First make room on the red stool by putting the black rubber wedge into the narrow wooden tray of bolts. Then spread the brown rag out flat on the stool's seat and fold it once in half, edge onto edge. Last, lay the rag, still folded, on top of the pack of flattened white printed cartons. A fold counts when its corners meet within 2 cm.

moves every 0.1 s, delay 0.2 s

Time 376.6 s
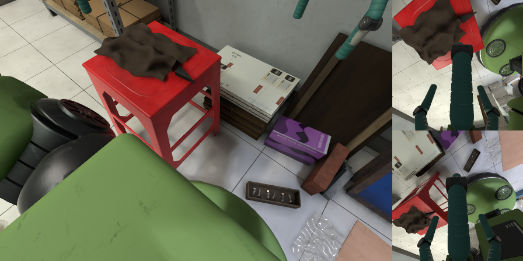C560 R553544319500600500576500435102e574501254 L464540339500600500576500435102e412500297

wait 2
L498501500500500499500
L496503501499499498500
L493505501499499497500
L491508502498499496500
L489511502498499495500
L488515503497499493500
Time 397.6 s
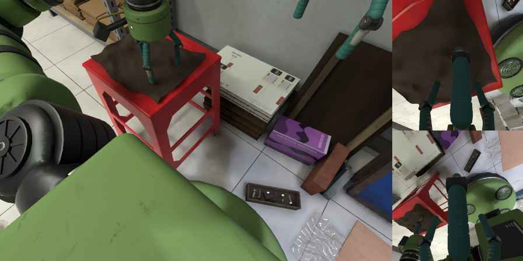C560 R553544319500600500576500435102e574501254 L476582347500600500576500435069e412546328

L455489539500500501471
L461497533
L469507526
L481517516
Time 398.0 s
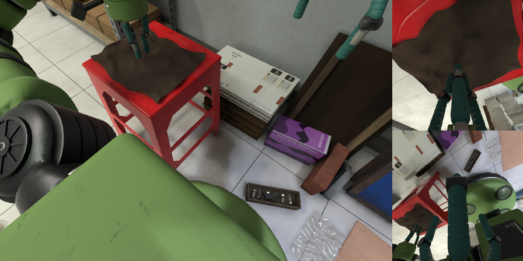C560 R553544319500600500576500435102e574501254 L463578359500600500576500435010e409548324

L490522508501500500518
L497519503
hold
hold
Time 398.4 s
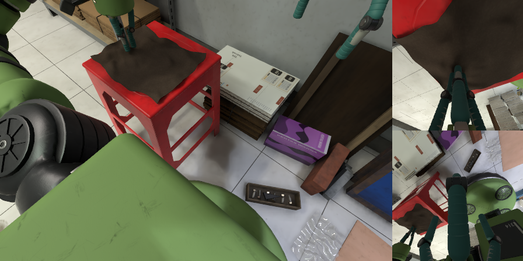C560 R553544319500600500576500435102e574501254 L457583364500600500576500435016e407549322

L500501500500500500518
L500501500
L500503500500500500525
L500504500
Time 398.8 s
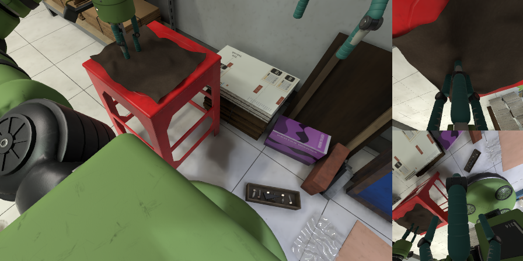C560 R553544319500600500576500435102e574501254 L457585364500600500576500435046e406550322

L500505500500500500526
L500506500
L500507500500500500526
L500505500
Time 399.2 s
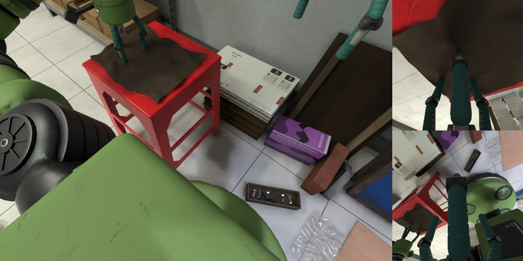C560 R553544319500600500576500435102e574501254 L457586365500600500576500435082e406550321

hold
hold
hold
hold
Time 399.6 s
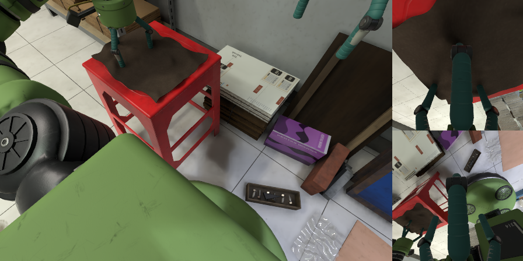C560 R553544319500600500576500435102e574501254 L457587364500600500576500435100e406550321

R489504500502500502493 L500501499
R476509501504500505485 L500502499
R460515501507500509500 L499502497
R450519502509500511491 L499502495
R443522502511500513500 L498501492
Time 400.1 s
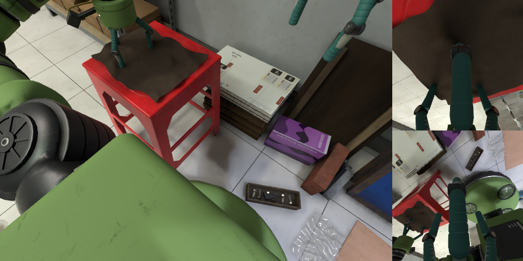C560 R547546319496600503576505435087e575501253 L457588364500600500576500435100e406550321

R440523502512500514492e506501497 L498499491
R438523501512500514500 L499489493
R438523501512499515493 L499478496500500500494
R438522501512499515500 L495471498502500502500
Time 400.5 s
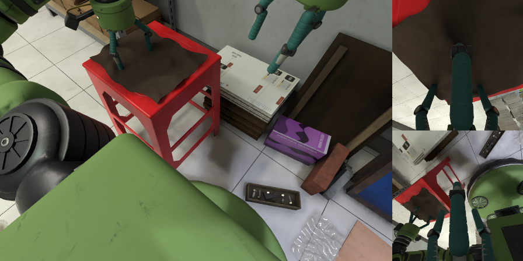C560 R529554320482597516573523436071e577502253 L456587362500600500576500435100e405551320

R439522502512499515492 L490471498503500504483
R444520502511500513500 L485479498506500507500
R450518501509500511500e494502505 L482486497507500509500e495493494
R456516501508500510492e488499506 L480492497509500511484e492489489
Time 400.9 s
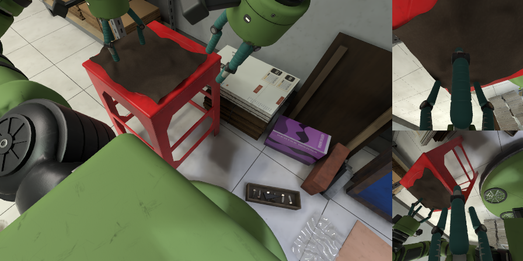C560 R512560321470592526570540440055e576503254 L455579361498600502576503435079e405550320

R454517501509500511500e483498507 L475494496510500513500e489486485
R448519502510499512493e476496508 L471494496512500515479e487487481
R443521502511499513500e468493508 L467493495514500516500e486488478
R445520501511500513500e461491507 L467493495514499517500e486490477
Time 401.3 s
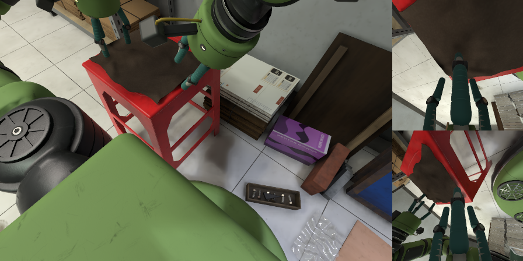C560 R495566321458583536563555446039e571503257 L447576360484598514574522436053e402546316

R459515500508500509500e473496507 L475494496511499513500
Re491506508
R491504500e509517511
Re518525513
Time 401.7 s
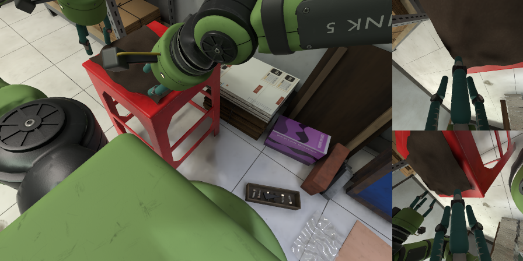C560 R480571322450575543557566452039e562501259 L438574359469591526570540441048e398544310

R500500501501500501500e521530514
Re521534515
R500500501500500501497e520537515 L500500500500501500488
R494502501501500501500e513535515 L494499499502500503500
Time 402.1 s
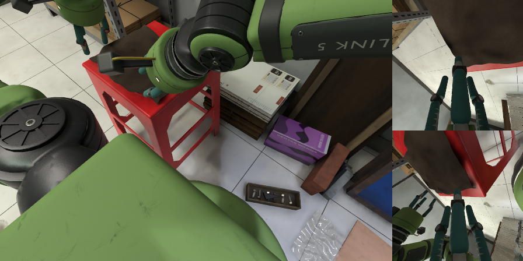C560 R480572322449574544556567452039e567510264 L438574359468591527569541441048e398544310

R487505501503500503500e503527513 L485498498506500507500e493491486
R484505500503500503500 L483497497507500508500e494488484
Le495490487
hold
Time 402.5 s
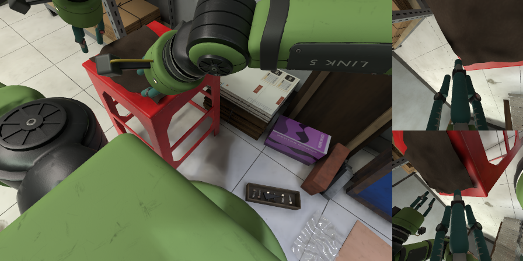C560 R477573322447572545555570454037e570519268 L434574358464588531567547443036e397542307

hold
hold
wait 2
R502513506 L500512501e499495496
R504524510 L501524501e499488493
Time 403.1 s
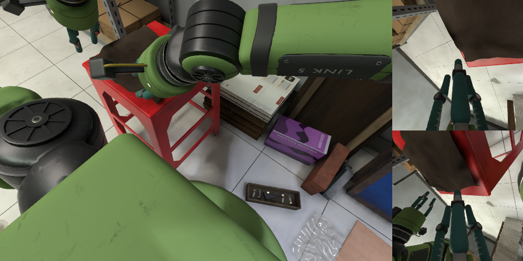C560 R475573322446571546554570454036e569520268 L433573358462587533566550444036e396541305

R504529510 L500529501e499486492
R502525506 L500525500e499487493
R501516502 L500516500e500491496
R500510500500500500496 L500510500500500500496
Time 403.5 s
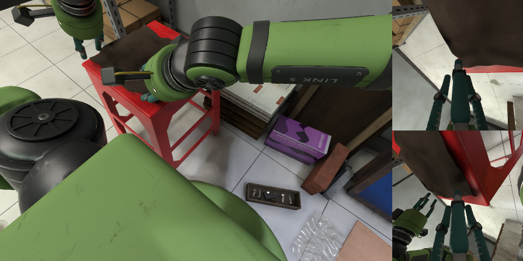C560 R477580324446571546554570454036e569524270 L433580358462586532566550444036e396537303

R500505500 L501505500
R501503500500500500489 L501502500500500500492
R501503499 L501502499
R501503499500500500492 L501502499500500500492
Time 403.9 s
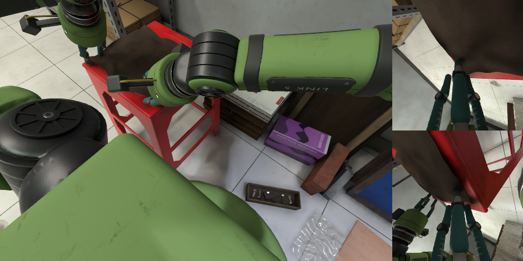C560 R477583325446571546554571454025e569525271 L433583358462586533566550444025e396536303

L502502498
R501503499500500500493 L502502498500500500493
R502503499 L502502498
R502503499500500500491 L502503499500500500491
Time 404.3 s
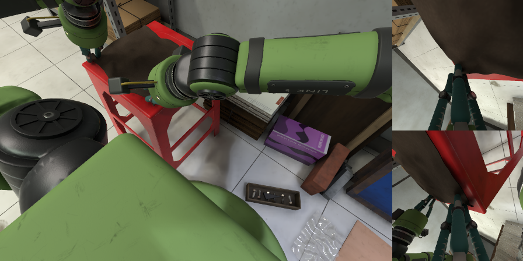C560 R477584324446571546554571454009e569525271 L434584358462586533566550444010e396536303

R502504499 L502503499
R501504499 L502503499
L501502499
hold
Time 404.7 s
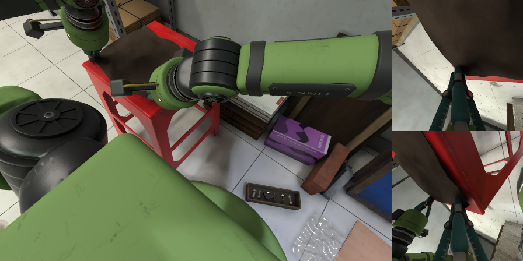C560 R477584324446571546554571455002e570525271 L435584357462586533566551444005e396536303

hold
R502496501
R503490502499500500534
R501486504
R498487505
